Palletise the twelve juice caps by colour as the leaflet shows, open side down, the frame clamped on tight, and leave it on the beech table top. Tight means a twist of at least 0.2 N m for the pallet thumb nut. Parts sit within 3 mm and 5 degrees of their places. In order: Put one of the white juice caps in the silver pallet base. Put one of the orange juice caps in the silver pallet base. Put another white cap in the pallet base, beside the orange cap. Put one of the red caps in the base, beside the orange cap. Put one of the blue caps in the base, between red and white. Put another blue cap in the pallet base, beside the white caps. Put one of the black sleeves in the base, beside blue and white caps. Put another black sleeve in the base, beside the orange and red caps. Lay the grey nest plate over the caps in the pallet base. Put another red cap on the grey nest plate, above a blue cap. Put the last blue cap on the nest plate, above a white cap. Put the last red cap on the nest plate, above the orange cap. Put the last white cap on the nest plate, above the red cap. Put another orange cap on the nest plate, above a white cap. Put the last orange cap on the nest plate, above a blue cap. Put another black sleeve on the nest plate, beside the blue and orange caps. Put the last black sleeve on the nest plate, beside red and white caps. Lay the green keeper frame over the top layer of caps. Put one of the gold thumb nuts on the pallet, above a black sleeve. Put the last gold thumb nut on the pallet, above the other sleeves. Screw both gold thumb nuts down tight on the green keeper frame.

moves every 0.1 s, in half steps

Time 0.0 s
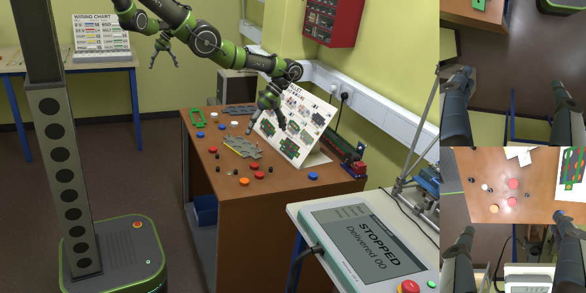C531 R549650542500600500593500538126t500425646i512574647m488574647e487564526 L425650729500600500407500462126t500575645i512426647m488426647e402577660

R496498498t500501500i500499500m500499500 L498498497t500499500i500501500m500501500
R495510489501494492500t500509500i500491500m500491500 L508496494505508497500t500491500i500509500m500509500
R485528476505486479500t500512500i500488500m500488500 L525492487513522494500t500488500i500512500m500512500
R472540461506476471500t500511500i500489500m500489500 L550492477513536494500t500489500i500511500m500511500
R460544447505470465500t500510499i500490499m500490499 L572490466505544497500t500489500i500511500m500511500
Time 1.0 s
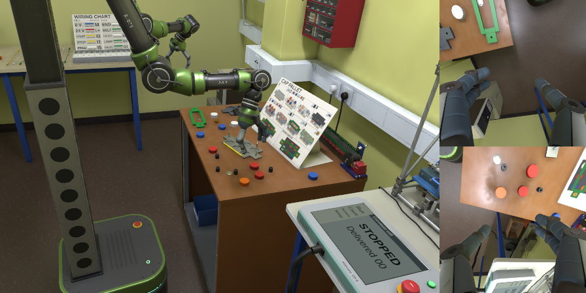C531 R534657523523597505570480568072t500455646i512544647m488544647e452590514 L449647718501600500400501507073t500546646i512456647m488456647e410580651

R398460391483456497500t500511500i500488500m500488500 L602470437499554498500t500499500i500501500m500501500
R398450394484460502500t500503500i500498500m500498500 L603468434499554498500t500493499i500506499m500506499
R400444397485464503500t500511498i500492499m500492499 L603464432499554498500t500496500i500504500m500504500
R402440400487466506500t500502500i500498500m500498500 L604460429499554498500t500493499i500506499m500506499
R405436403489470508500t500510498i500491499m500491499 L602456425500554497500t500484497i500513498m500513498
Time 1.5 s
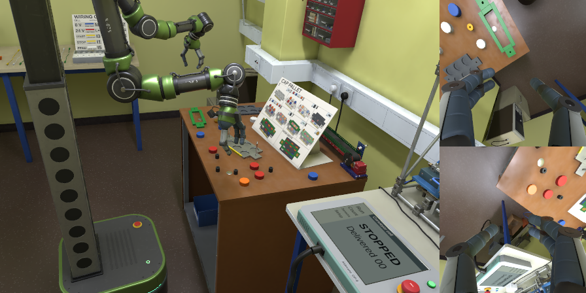C531 R515647504521598502550487586051t500466645i512534646m488534646e428597507 L469640705502600499409502542057t500537645i512463646m488463646e417580644

R403430405493474510500t500500501i500499500m500499500 L602454423500554497500t500496500i500503500m500503500
R401424406495478511500 L601450421500554497500t500504501i500498501m500498501
R402420407498480511500t500497501 L600454419499554498500
R405418408500482510500 L598460421499550498500
R405418408500482507500 L577472436499540498500
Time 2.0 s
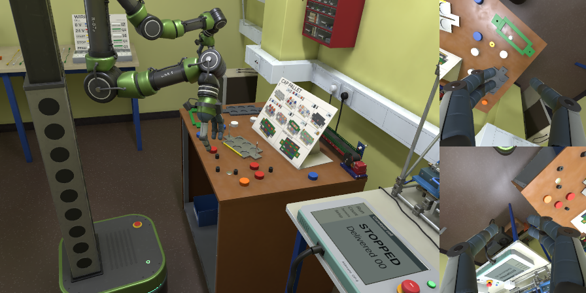C531 R497633486515599503537491593050t500466646i512533646m488533646e412597507 L489632690502600498429503571057t500538646i512464647m488464647e424579637

R402420407501480504500 L549484458
R401420406500478500500
R398418408499478498500 L505496494500504500500
R401426413499480498500
R408440418499482498500
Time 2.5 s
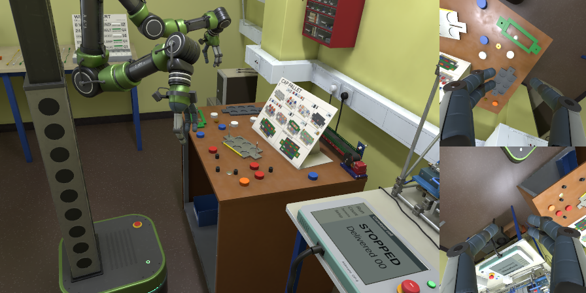C531 R478618468514599506524491597050t500466646i512533646m488533646e402596513 L493630687502600498435503576057t500538646i512464647m488464647e427578635

R428462436499488498500
R454480459
L499498498
R491496491
hold
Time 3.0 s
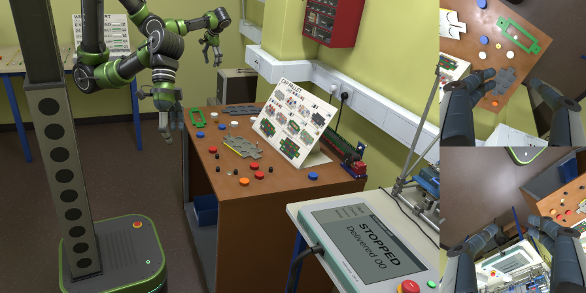C531 R471614462515599506519491598050t500466646i512533646m488533646e401595518 L493630687502600498435503576057t500538646i512464647m488464647e427578635

hold
hold
hold
hold
R497500500 L496498498
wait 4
R498504497 L497504500
R499514498e502514499 L497512500e501512502
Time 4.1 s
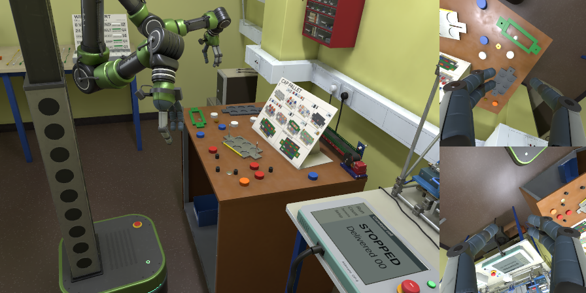C531 R471614461514599506520491598050t500466646i512533646m488533646e401595518 L493631687502600498435503576057t500538646i512464647m488464647e427578635

R497526500e502528499 L497524500e501526502
R497538500e502542499 L497538500e501540502
R497548500e500550500 L497548500e501548502
R499560498e498554501 L499560498e501552502
R499566498e497556502 L499564498e501556502
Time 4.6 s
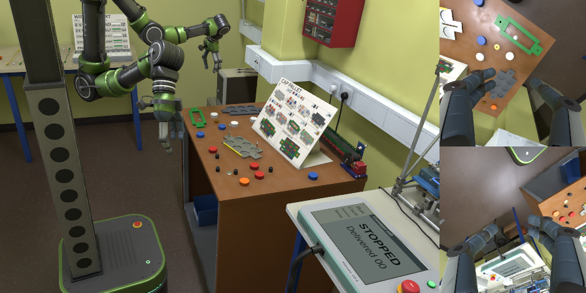C531 R471623462514599506520491598050t500466646i512533646m488533646e401602518 L493639687502600498435503576057t500538646i512464647m488464647e427585635

R499566498e497558502 L499564498e501556502
R497562500e498558501 L499560498e501556502
R497558500e500558500 L497558500e501556502
R497558500e500558500 L497558500e501556502
R499556498e502558499 L497556500e501556502
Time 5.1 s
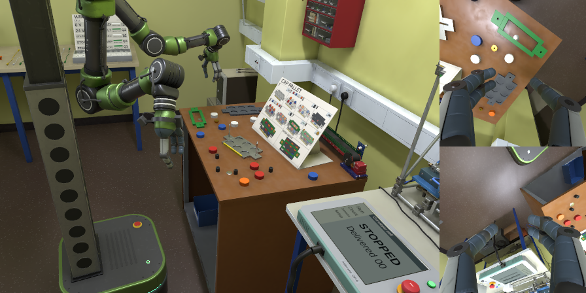C531 R471635461515599506520491598050t500466646i512533646m488533646e400613518 L493651687502600498435503576057t500538646i512464647m488464647e427596635

R499558498e500558500 L497556500e501556502
R499556498e502558499 L499554498e501556502
R497554500e502558499 L499554498e501556502
R497556500e500558500 L499556498e501556502
R497556500e502558499 L498554501e501556502
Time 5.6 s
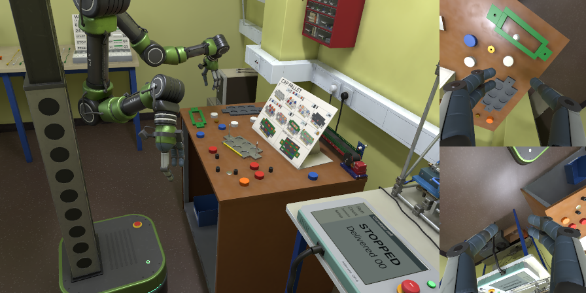C531 R471646461515599506520491598050t500466646i512533646m488533646e400624518 L493662686502600498435503576057t500538646i512464647m488464647e427607634

R497558500e500558500 L498556501e501556502
R499556498e502558499 L498554501e501556502
R499558498e500558500 L499556498e501556502
R499554498e502558499 L499554498e501556502
R497556500e502558499 L499554498e501556502
